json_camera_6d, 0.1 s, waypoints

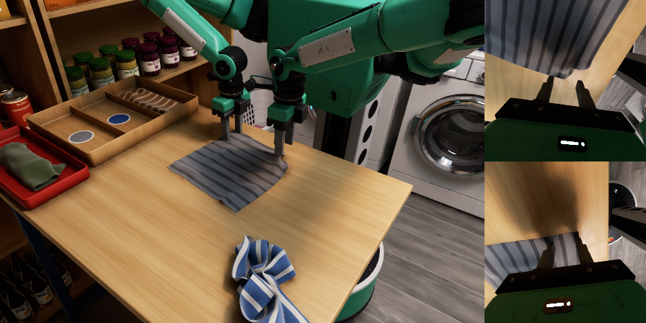R -29 -85 1044, 1 81 59, 66 -45 60, 42. L 103 -41 881, 0 81 58, 52 -50 70, 46. Base. Camera 551, -1 -81 -58
{"right": {"position": [-0.029, -0.085, 1.044], "rotation": [-0.752, -0.382, 0.537, 0.659, -0.447, 0.605], "gripper": 0.042}, "left": {"position": [0.103, -0.041, 0.881], "rotation": [-0.855, -0.300, 0.423, 0.518, -0.497, 0.696], "gripper": 0.046}, "base": [0.000, 0.000, 0.000]}

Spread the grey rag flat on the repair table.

{"right": {"position": [-0.029, -0.084, 1.044], "rotation": [-0.752, -0.381, 0.538, 0.659, -0.449, 0.604], "gripper": 0.042}, "left": {"position": [0.102, -0.041, 0.881], "rotation": [-0.849, -0.302, 0.433, 0.528, -0.496, 0.690], "gripper": 0.046}, "base": [0.000, 0.000, 0.000]}
